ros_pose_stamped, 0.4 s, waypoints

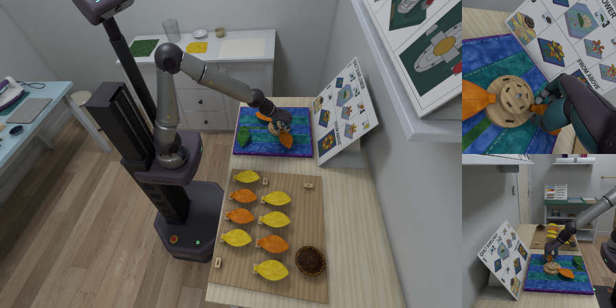R 536 187 63, 7 -8 -99, 95 32 4, 10, tips 15 29 124, 15 62 125, 6 45 64, -10 42 58, -22 41 53. Base. Camera 514 -606 883, -18 60 -78, 98 16 -11
pose: {position: {x: 0.5363, y: 0.1872, z: 0.0630}, orientation: {x: 0.584, y: 0.810, z: -0.014, w: 0.052}}
gripper: {position: 0.0101}
thumb: {thumb_x: 0.0152, thumb_y: 0.0285, thumb_z: 0.1242}
index: {index_x: 0.0155, index_y: 0.0623, index_z: 0.1250}
middle: {middle_x: 0.0063, middle_y: 0.0450, middle_z: 0.0643}
ring: {ring_x: -0.0099, ring_y: 0.0419, ring_z: 0.0580}
little: {little_x: -0.0217, little_y: 0.0407, little_z: 0.0527}
base: {forward: 0.0000, left: 0.0000, turn_left: 0.000}

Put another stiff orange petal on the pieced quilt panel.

pose: {position: {x: 0.5192, y: 0.1503, z: 0.1115}, orientation: {x: 0.534, y: 0.844, z: -0.006, w: 0.047}}
gripper: {position: 0.0111}
thumb: {thumb_x: 0.0154, thumb_y: 0.0278, thumb_z: 0.1242}
index: {index_x: 0.0152, index_y: 0.0655, index_z: 0.1251}
middle: {middle_x: 0.0064, middle_y: 0.0435, middle_z: 0.0720}
ring: {ring_x: -0.0099, ring_y: 0.0416, ring_z: 0.0631}
little: {little_x: -0.0216, little_y: 0.0406, little_z: 0.0567}
base: {forward: -0.0003, left: -0.0002, turn_left: 0.000}
